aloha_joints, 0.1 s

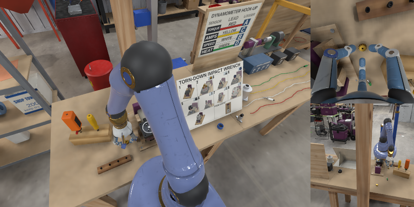R joints -14 24 8 130 -7 27 -22, 382 125 41, 0 0 -100, 65 76 0, 37, tips 0 -26 147, 23 13 147, -23 13 147. Torso joints 593. Base. Camera 10 121 733, 59 -25 -77, -39 -92 0
[-0.242, 0.423, 0.141, 2.263, -0.123, 0.466, -0.388, 0.26, 0.000, -0.026, 0.147, 0.023, 0.013, 0.147, -0.023, 0.013, 0.147, 0.593, 0.000, 0.000, 0.000]

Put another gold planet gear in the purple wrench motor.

[-0.275, 0.471, 0.110, 2.266, -0.135, 0.408, -0.332, 0.26, 0.000, -0.026, 0.147, 0.023, 0.013, 0.147, -0.022, 0.013, 0.147, 0.593, 0.000, 0.000, 0.000]
